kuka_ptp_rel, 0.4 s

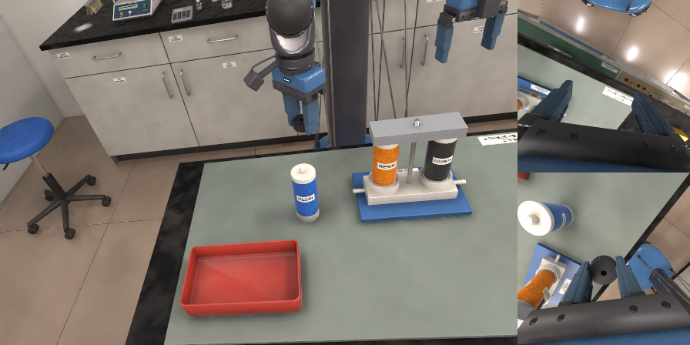R joints 19 25 83 0 -108 -135, 551 -378 154, 0 0 -100, -90 -43 0, 38. L joints -27 26 89 0 -115 27, 519 -12 196, 0 0 -100, 0 100 0, 94. Torso joints 816. Camera 1149 -540 594, -74 7 -67, 24 96 -17

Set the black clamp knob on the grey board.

R: PTP_REL {A1 4.33, A2 -2.10, A3 -4.59, A4 -0.32, A5 6.70, A6 7.79}
R: GRIP(0.0)
